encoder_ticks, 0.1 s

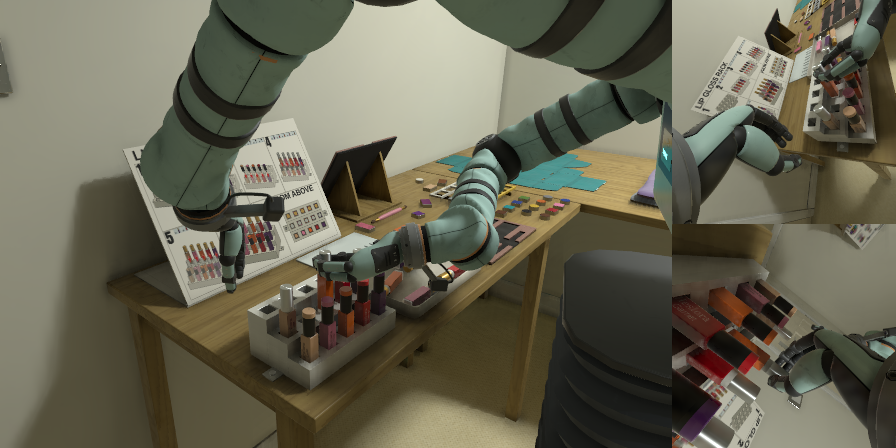R joints 60 23 -82 104 -2 -85 34, 503 46 140, 94 -27 -22, 27 96 -2, 12, tips 13 27 104, 18 52 105, 4 52 105. L joints 113 54 -135 83 -9 32 94, 567 194 173, 0 0 -100, -46 89 0, 21, tips 13 -22 104, 18 -56 105, 4 -56 105. Torso joints 264. Base. Camera 224 652 466, 37 -85 -37, -92 -40 0
2726,2311,1119,3232,2027,1084,2432,12,13,27,104,18,52,105,4,52,105,3333,2663,508,2995,1949,2415,3113,21,13,-22,104,18,-56,105,4,-56,105,264,0,0,2048

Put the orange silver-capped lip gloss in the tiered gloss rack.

2723,2311,1117,3231,2023,1086,2434,0,14,43,99,17,43,102,4,45,102,3333,2663,508,2995,1949,2414,3113,22,13,-23,105,18,-57,105,4,-56,106,264,0,0,2048
